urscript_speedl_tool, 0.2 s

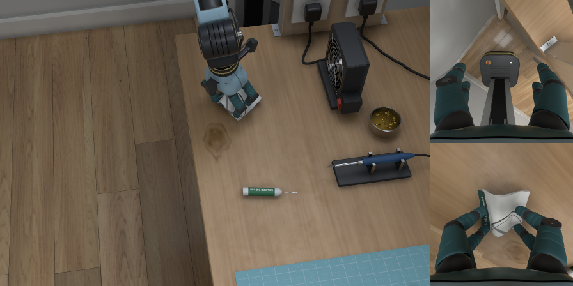R 25 1101 841, 12 98 12, 73 0 -69, 45, tips 19 -31 131, 19 31 131, -19 31 132, -19 -29 131. L 425 1020 1218, 0 100 0, -60 0 -80, 112, tips 19 66 131, 19 -66 131, -19 -66 131, -19 66 131. Camera 1121, -1 83 55, 100 1 0

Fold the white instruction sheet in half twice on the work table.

speedl(in_tool([0.017, -0.001, -0.076, 0.00, -0.16, 0.00]), a=5) # right
rq_move(132) # right
set_thumb([0.000, -0.024, 0.000]) # right
set_index([0.000, 0.019, 0.000]) # right
set_middle([0.000, 0.017, 0.001]) # right
set_ring([0.000, -0.029, 0.001]) # right
speedl(in_tool([0.000, 0.000, 0.000, 0.00, 0.00, 0.00]), a=5) # left
rq_move(0) # left
set_thumb([0.000, 0.000, 0.000]) # left
set_index([0.000, 0.000, 0.000]) # left
set_middle([0.000, 0.000, 0.000]) # left
set_ring([0.000, 0.000, 0.000]) # left
